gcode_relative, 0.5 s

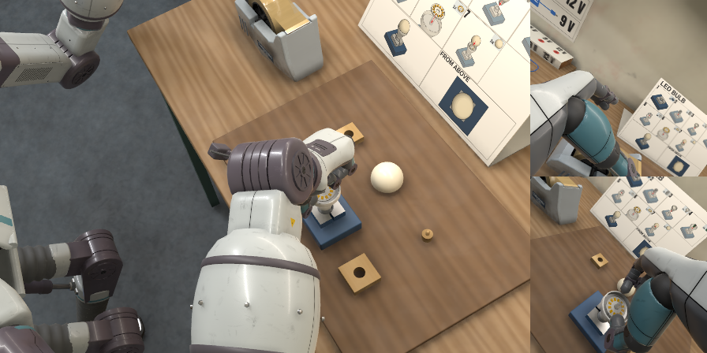R 626 -219 109, 0 0 -100, 88 47 0, 24, tips 24 27 133, 25 89 135, 9 54 92. L 680 257 223, 50 -77 -40, -81 -58 10, 119, tips 21 13 152, 30 -130 154, 6 -130 154. Camera 460 -693 957, 9 53 -84, 92 -37 -14

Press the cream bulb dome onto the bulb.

T1 G91 G1 X43.0 Y7.3 Z33.1 A0.0 B0.0 C0.0 S24.4
